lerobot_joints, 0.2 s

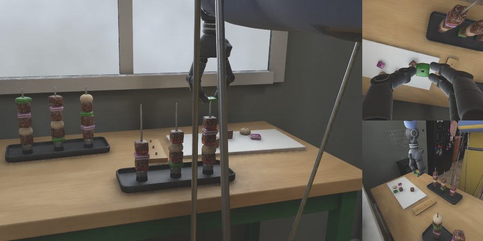R joints 90 33 -115 98 -65 -4 62, 755 -176 191, 1 0 -100, -3 100 0, 29, tips 0 -26 176, 15 26 178, -15 25 178. Torso joints 943. Camera -246 346 414, 89 -38 -26, -39 -92 2
{"j1.pos": 90.0, "j2.pos": 32.9, "j3.pos": -115.0, "j4.pos": 98.0, "j5.pos": -65.1, "j6.pos": -4.2, "j7.pos": 62.5, "grip.pos": 19, "thumb_x.pos": 0.0, "thumb_y.pos": -26.3, "thumb_z.pos": 176.3, "index_x.pos": 15.2, "index_y.pos": 25.6, "index_z.pos": 177.7, "middle_x.pos": -15.2, "middle_y.pos": 25.4, "middle_z.pos": 177.9, "t1.pos": 943.2}

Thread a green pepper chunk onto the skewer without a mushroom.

{"j1.pos": 90.0, "j2.pos": 29.7, "j3.pos": -113.0, "j4.pos": 100.3, "j5.pos": -67.4, "j6.pos": -4.2, "j7.pos": 69.6, "grip.pos": 9, "thumb_x.pos": 0.0, "thumb_y.pos": -18.4, "thumb_z.pos": 174.1, "index_x.pos": 15.2, "index_y.pos": 20.2, "index_z.pos": 176.3, "middle_x.pos": -15.2, "middle_y.pos": 19.9, "middle_z.pos": 176.6, "t1.pos": 947.6}
